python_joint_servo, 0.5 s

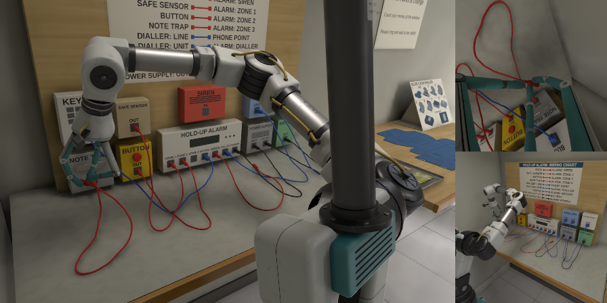R joints 131 6 -95 77 -80 82 -128, 623 166 128, 33 11 -94, 89 31 35, 14, tips 0 -19 167, 9 4 200, -12 3 201. Torso joints 174. Base. Camera -79 362 495, 68 -63 -39, -66 -75 5
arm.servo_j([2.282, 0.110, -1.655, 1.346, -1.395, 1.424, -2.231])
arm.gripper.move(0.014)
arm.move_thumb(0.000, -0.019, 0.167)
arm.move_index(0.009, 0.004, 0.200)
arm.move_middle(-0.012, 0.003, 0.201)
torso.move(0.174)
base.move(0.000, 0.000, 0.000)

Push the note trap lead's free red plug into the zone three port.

arm.servo_j([2.373, 0.262, -1.672, 1.614, -1.380, 1.510, -1.820])
arm.gripper.move(0.001)
arm.move_index(-0.001, 0.001, 0.197)
arm.move_middle(-0.003, 0.002, 0.198)
